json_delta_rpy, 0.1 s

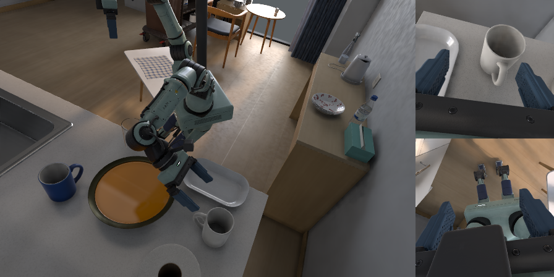R 297 22 279, 0 0 -100, 0 -100 0, 94. L 143 737 127, -62 55 -57, 66 75 1, 94. Camera 340 1069 710, -35 -63 -70, -93 34 15

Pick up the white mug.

{"left": {"position": {"x": 0.5, "y": 0.6, "z": -0.4}}}
